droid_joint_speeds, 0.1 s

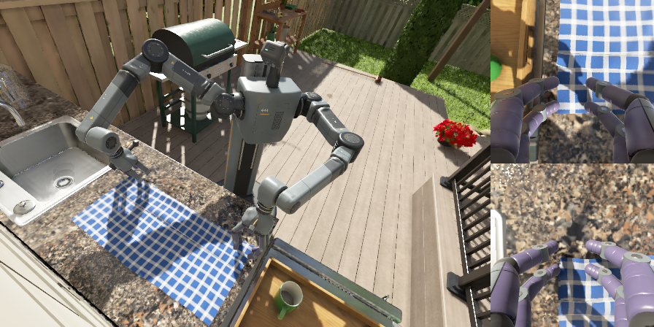R joints 42 132 -76 99 -58 83 98, 209 -643 26, -23 25 -94, 71 71 1, 42, tips 22 -30 176, 22 31 176, -22 31 176, -22 -31 176. L joints 91 6 -93 70 -96 64 -69, 652 -239 28, 29 -31 -91, -71 -71 1, 41, tips 22 30 176, 22 -30 176, -22 -31 175, -22 31 176. Torso joints 587. Camera 1010 -460 864, -66 28 -69, 26 96 14

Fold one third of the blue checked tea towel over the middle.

[-0.01, -0.02, 0.01, 0.01, 0.00, -0.02, 0.03, 0.77, 0.000, 0.010, 0.000, 0.000, 0.000, 0.000, 0.000, 0.000, 0.000, 0.000, 0.000, 0.000, 0.00, -0.02, 0.00, 0.00, 0.00, 0.00, 0.01, 0.79, 0.000, -0.012, 0.000, 0.000, 0.000, 0.000, 0.000, 0.000, 0.000, 0.000, 0.000, 0.000, 0.000]
